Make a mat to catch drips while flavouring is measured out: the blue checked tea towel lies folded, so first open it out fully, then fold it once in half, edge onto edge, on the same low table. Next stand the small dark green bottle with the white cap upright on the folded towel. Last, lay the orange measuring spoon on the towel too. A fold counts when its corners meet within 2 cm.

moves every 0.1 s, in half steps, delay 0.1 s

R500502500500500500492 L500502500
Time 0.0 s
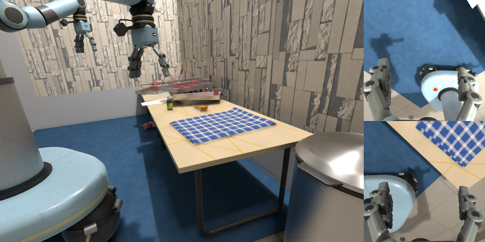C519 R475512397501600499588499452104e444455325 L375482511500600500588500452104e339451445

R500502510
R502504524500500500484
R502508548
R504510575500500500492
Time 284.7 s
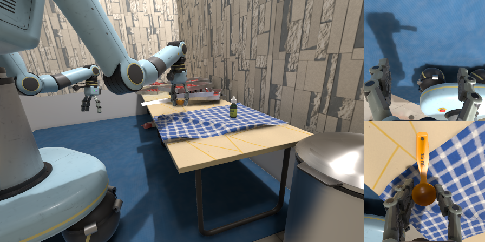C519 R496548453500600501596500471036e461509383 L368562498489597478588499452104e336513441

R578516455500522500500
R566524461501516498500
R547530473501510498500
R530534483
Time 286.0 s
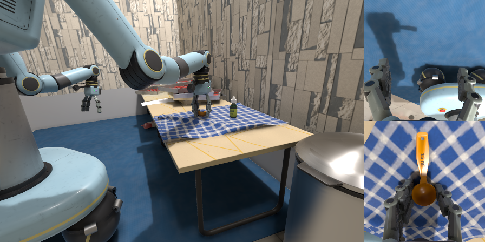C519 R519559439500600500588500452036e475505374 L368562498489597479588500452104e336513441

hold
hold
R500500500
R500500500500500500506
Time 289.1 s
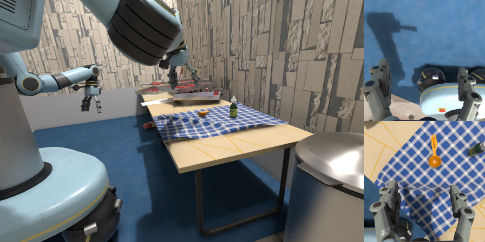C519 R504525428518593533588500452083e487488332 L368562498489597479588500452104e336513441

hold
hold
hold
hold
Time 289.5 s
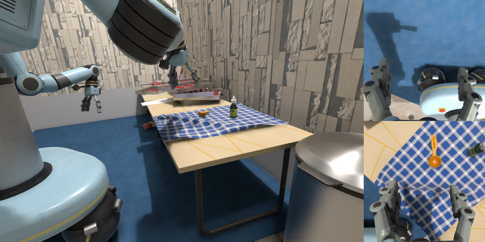C519 R504525428518593533588500453083e487488332 L368562498489597479588500452104e336513441

hold
hold
hold
hold
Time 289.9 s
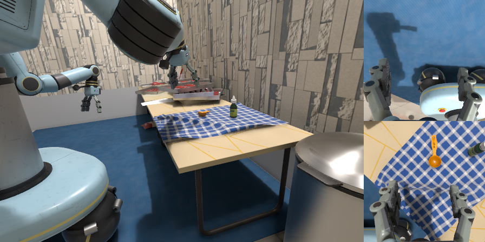C519 R504525428518593533588500453083e487488332 L368562498489597479588500452104e336513441

done
